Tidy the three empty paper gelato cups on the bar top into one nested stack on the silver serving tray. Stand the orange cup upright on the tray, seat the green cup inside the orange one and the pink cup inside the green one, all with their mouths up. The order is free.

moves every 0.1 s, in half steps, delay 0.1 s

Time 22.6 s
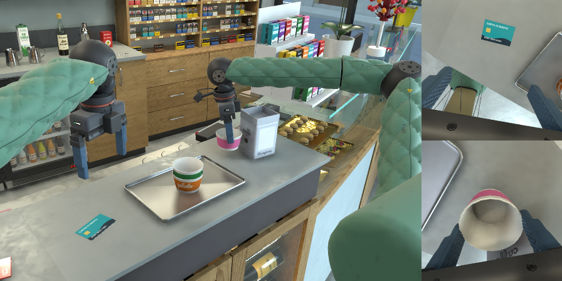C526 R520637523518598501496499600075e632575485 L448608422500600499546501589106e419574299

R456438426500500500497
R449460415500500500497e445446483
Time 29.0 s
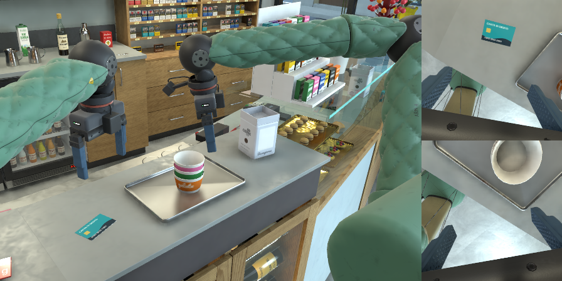C526 R504611459518598502496499600106e621546468 L448609422500600499546501589106e420574299

hold
hold
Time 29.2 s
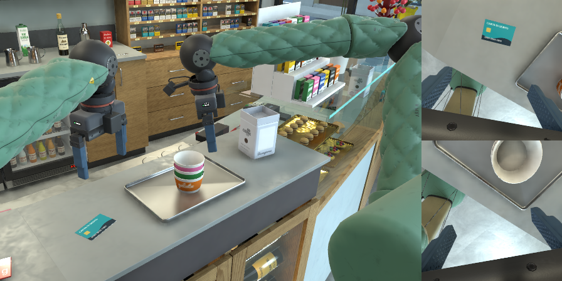C526 R505611459518598502496499600106e621546468 L448608422500600499546501589106e420574299

hold
hold
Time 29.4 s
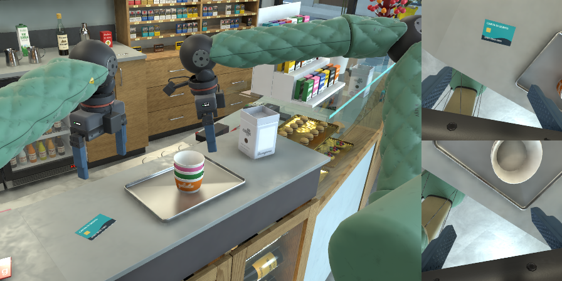C526 R505611459518598501496499600106e621546468 L448608422500600499546501589106e420574299

hold
hold
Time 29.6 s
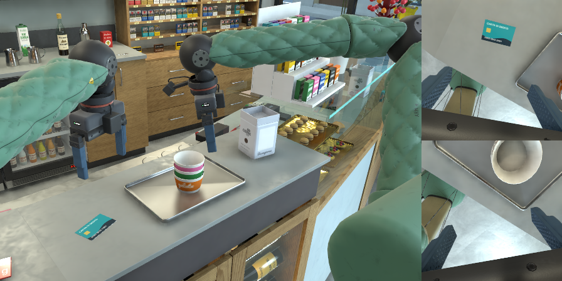C526 R504611459518598501496499600106e621546468 L448609422500600499546501589106e420574299

hold
hold
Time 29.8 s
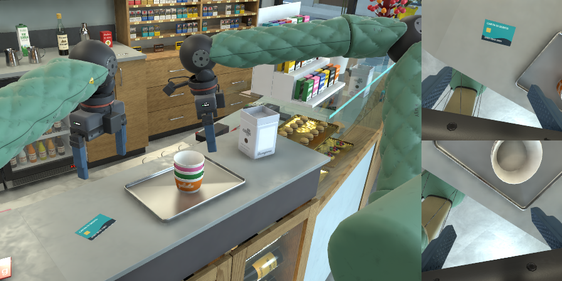C526 R505611459518598502496499600106e621546468 L448608422500600499546501589106e420574299

done
